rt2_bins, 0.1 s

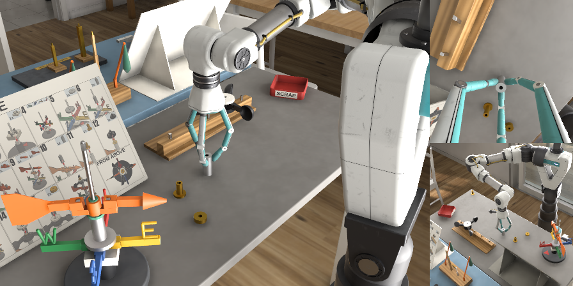R 456 -166 786, 0 0 -100, -98 19 0, 17, tips 0 -15 198, 12 7 198, -14 8 198. Base. Camera -72 625 1462, 45 -70 -55, -84 -54 0

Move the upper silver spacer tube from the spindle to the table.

0 128 128 128 128 128 128 250 128 124 129 134 131 131 121 131 131 128 128 128
